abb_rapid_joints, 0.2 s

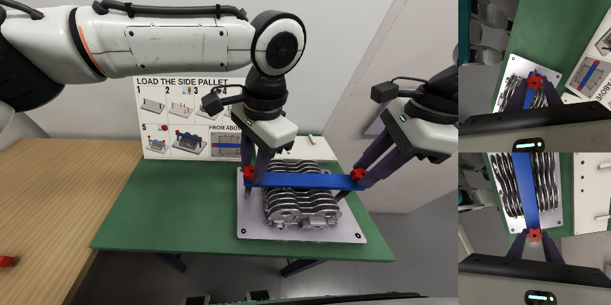R joints 121 78 -103 122 -75 101 -21, 347 -344 159, 0 0 -100, 91 -41 0, 41. L joints 109 0 -92 88 109 -89 22, 376 -77 159, 0 0 -100, 91 41 0, 41. Torso joints 330. Base. Head -4 46. Camera 151 -5 460, 69 -5 -72, -7 -100 0
T_ROB_R: MoveAbsJ [120.8,77.7,-102.6,122.1,-75.0,101.1,-20.5], vmax, fine, tool0;
T_ROB_R: g_MoveTo 40.6;
T_ROB_L: MoveAbsJ [109.2,0.4,-91.6,88.2,109.2,-88.9,21.9], vmax, fine, tool0;
T_ROB_L: g_MoveTo 40.9;
Set_torso [329.7];
Set_base [0.0,0.0,0.0];
Set_head [-4.1,45.8];

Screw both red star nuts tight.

T_ROB_R: MoveAbsJ [120.8,77.7,-102.7,122.5,-75.4,101.3,8.1], vmax, fine, tool0;
T_ROB_R: g_MoveTo 30.8;
T_ROB_L: MoveAbsJ [107.1,0.0,-89.5,88.1,107.0,-91.3,-5.7], vmax, fine, tool0;
T_ROB_L: g_MoveTo 1.3;
Set_torso [331.0];
Set_base [0.1,-0.1,0.0];
